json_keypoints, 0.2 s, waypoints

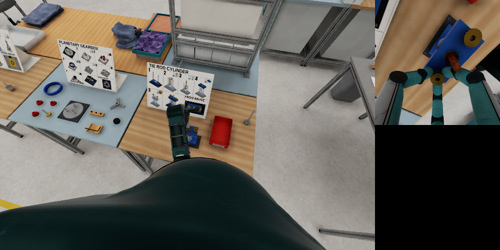R 505 141 958, 0 0 -100, -100 -7 0, 20, tips 0 -18 151, 16 9 152, -16 9 152. Base. Camera 96 15 1720, 48 11 -87, 21 -98 0
{"arm": {"points": [504.6, 141.1, 1078.4, 524.4, 142.3, 958.4, 484.7, 139.6, 958.4], "thumb": [0.0, -18.0, 151.5], "index": [16.1, 9.3, 151.5], "middle": [-15.8, 9.1, 151.8]}, "base": [0.0, 0.0, 0.000]}

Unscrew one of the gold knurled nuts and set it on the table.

{"arm": {"points": [504.4, 140.7, 1082.1, 525.8, 142.3, 962.1, 483.1, 139.5, 962.1], "thumb": [0.0, -20.1, 151.5], "index": [17.1, 9.3, 151.6], "middle": [-17.0, 9.7, 151.9]}}
